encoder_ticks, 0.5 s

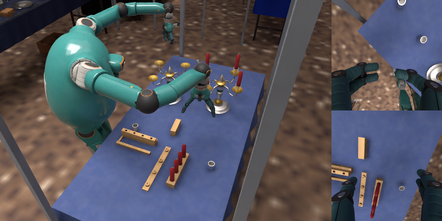R joints 75 72 -61 88 -89 92 -125, 496 -356 975, -1 -1 -100, 92 -39 0, 126, tips 0 -75 146, 12 74 147, -12 74 147. L joints 76 65 -60 69 -91 92 -63, 545 389 966, 0 0 -100, 13 -99 1, 30, tips 0 24 129, 12 -23 130, -12 -23 130. Torso joints 487. Base. Camera 98 -1309 1883, 18 73 -66, 97 -25 -2
2896,2864,1356,3045,1039,3091,626,126,0,-75,146,12,74,147,-12,74,147,2911,2791,1360,2839,1008,3093,1334,30,0,24,129,12,-23,130,-12,-23,130,487,0,0,2048

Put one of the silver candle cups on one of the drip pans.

2837,2891,1351,2989,1026,3034,632,101,0,-59,145,12,55,146,-12,56,146,2911,2791,1360,2839,1008,3093,1334,30,0,24,129,12,-23,130,-12,-23,130,487,0,0,2048
